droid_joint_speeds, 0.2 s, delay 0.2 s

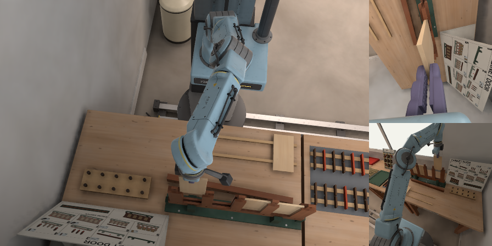R joints -11 48 -41 43 -112 -114 -69, 704 -35 387, 5 0 -100, 100 1 5, 5. Torso joints 592. Base. Camera 940 -5 1287, -41 -7 -91, -13 99 -2

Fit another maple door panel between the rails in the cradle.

[0.05, 0.11, 0.05, -0.08, 0.04, -0.06, 0.05, 1.00, -0.001, 0.000, 0.000, 0.00]
